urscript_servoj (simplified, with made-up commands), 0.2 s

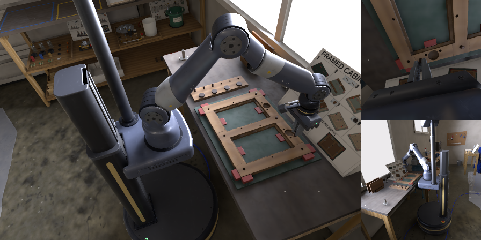R joints 23 48 71 0 61 -22, 548 -204 91, 0 1 -100, 1 100 1, 8. Torso joints 488. Base. Camera 5 -637 846, 14 66 -74, 94 -32 -10
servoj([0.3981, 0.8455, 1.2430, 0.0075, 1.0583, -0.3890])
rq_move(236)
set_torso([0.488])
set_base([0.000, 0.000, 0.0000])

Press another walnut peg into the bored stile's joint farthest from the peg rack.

servoj([0.4500, 0.9124, 1.1590, 0.0033, 1.0729, -0.4381])
rq_move(254)
set_base([0.000, 0.000, 0.0001])
